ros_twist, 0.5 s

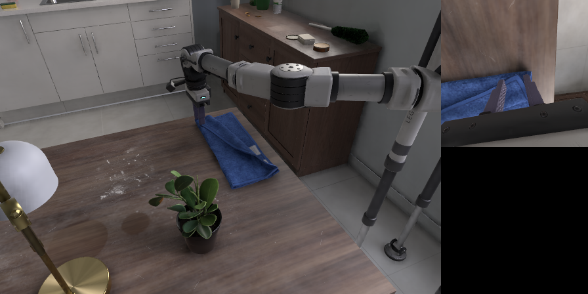R 688 -515 787, -1 0 -100, 7 -100 0, 34. Camera 914 356 1321, -26 -76 -60, -94 35 -3

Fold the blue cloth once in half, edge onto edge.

twist: {linear: {x: -0.001, y: 0.001, z: -0.016}, angular: {x: 0.00, y: 0.00, z: 0.02}}
gripper: {position: 0.024}
